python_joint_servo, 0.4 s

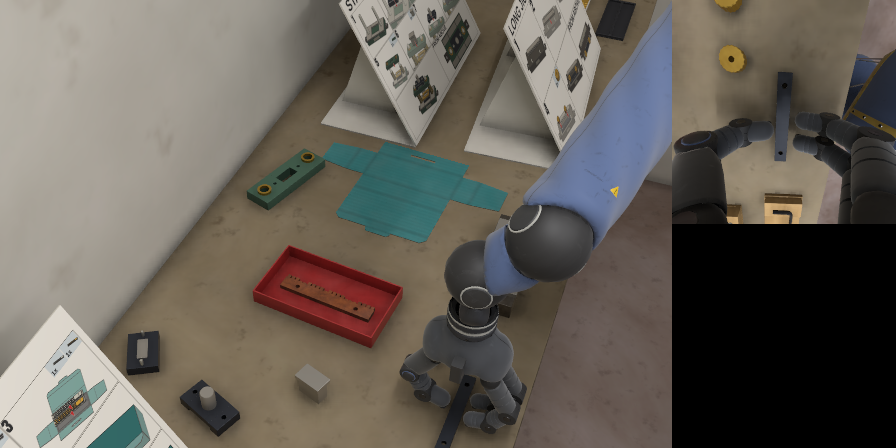R joints 147 15 -101 128 -55 45 13, 423 92 20, 0 0 -100, -94 -33 0, 23, tips 0 -24 159, 15 22 160, -15 22 160. Torso joints 237. Base. Camera 86 670 987, 50 -52 -69, -73 -69 -1
arm.servo_j([2.562, 0.254, -1.760, 2.228, -0.961, 0.778, 0.222])
arm.gripper.move(0.023)
arm.move_thumb(0.000, -0.024, 0.159)
arm.move_index(0.015, 0.022, 0.160)
arm.move_middle(-0.015, 0.022, 0.160)
torso.move(0.237)
base.move(0.000, 0.000, 0.000)

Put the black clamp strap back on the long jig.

arm.servo_j([2.557, 0.252, -1.761, 2.231, -0.961, 0.772, 0.224])
